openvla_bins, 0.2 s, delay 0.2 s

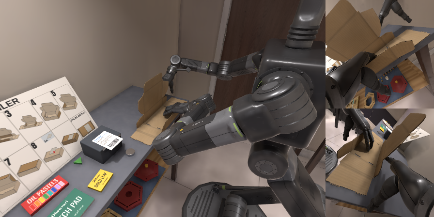R 21 -79 1095, -8 89 45, -55 34 -77, 96, tips 16 -28 116, 26 141 100, 5 154 102, -18 145 98, -40 121 87. L 73 52 953, -23 70 68, 81 53 -27, 96, tips 15 12 123, 21 -106 124, 4 -106 125, -13 -107 121, -28 -103 103. Base. Camera 1364, 1 -84 -55

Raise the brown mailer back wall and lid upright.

130 123 136 131 134 128 255 128 128 128 128 128 128 128 128 128 128 128 128 128 128 128 128 128 128 128 128 128 255 128 128 128 128 128 128 128 128 128 128 128 128 128 128 128 128 128 128
